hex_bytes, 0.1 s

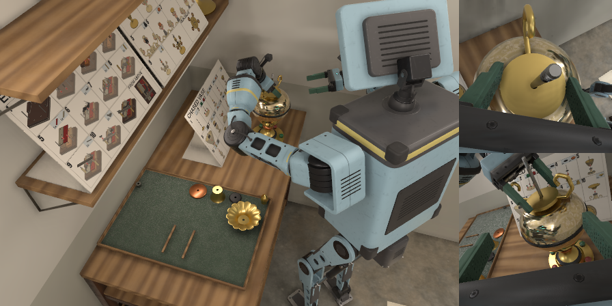R 323 950 1243, -97 25 4, 9 20 98, 110. L 169 990 1262, 51 79 34, 54 1 -84, 76. Base. Camera 1274, -1 74 67, 100 1 0

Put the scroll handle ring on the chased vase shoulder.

80080080080080080000F7F580080D800800800650800800800
